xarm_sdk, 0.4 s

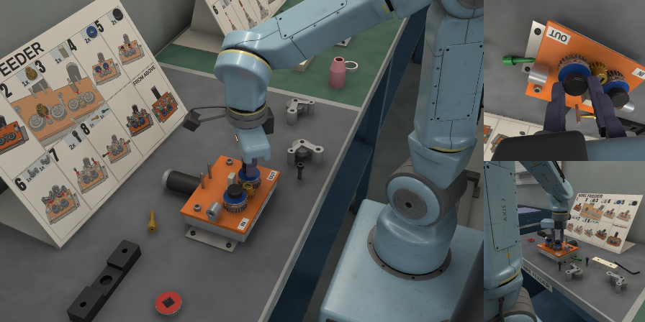R 358 138 88, 0 1 -100, -60 80 0, 25. Camera 63 773 698, 33 -68 -66, -91 -41 -3
arm.set_servo_cartesian([357.7, 137.6, 87.6, 179.8, 0.4, -143.3])
arm.set_gripper_position(294)

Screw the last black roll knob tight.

arm.set_servo_cartesian([354.8, 136.0, 85.6, 179.8, 0.0, -156.6])
arm.set_gripper_position(183)
